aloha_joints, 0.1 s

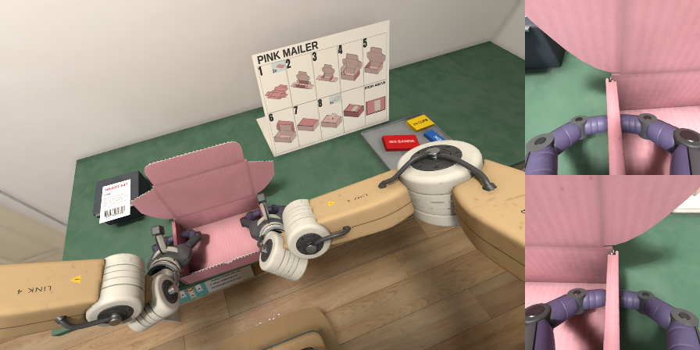R joints 61 12 -106 90 -33 -74 -130, 463 -94 26, 74 -2 -67, -3 -100 0, 5, tips 0 -12 129, 0 9 130. L joints 79 8 -133 95 -32 -64 -107, 469 128 27, 76 -5 -65, -5 -100 1, 4, tips 0 12 129, 0 -10 130. Torso joints 554. Base. Camera 179 -48 610, 55 -12 -83, -31 -95 -7
[1.375, 0.141, -2.326, 1.665, -0.557, -1.119, -1.864, 0.04, 0.000, 0.012, 0.129, 0.000, -0.010, 0.130, 1.069, 0.209, -1.856, 1.572, -0.579, -1.287, -2.277, 0.04, 0.000, -0.012, 0.129, 0.000, 0.009, 0.130, 0.554, 0.000, 0.000, 0.000]

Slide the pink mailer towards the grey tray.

[1.378, 0.143, -2.324, 1.671, -0.560, -1.120, -1.864, 0.00, 0.000, 0.006, 0.126, 0.000, 0.003, 0.123, 1.067, 0.211, -1.847, 1.575, -0.587, -1.290, -2.278, 0.00, 0.000, -0.008, 0.127, 0.000, 0.002, 0.126, 0.554, 0.000, 0.000, 0.000]
